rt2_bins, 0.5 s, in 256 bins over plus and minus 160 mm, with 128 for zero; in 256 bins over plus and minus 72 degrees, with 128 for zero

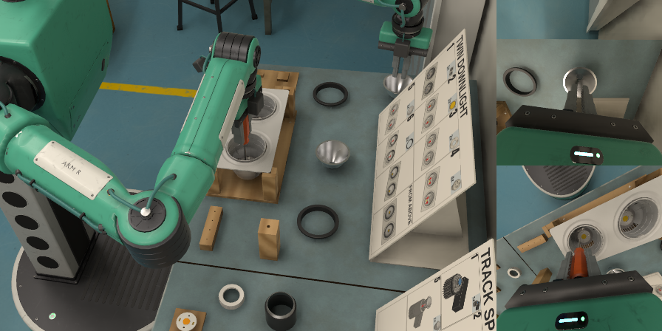R 490 -60 945, -1 1 -100, 24 97 1, 25. L 806 251 881, 0 0 -100, 98 -17 0, 9. Base. Camera 738 -957 1868, -18 65 -74, 98 19 -6

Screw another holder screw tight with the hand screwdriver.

0 127 128 132 128 128 124 255 128 128 128 128 128 128 232 128 128 128
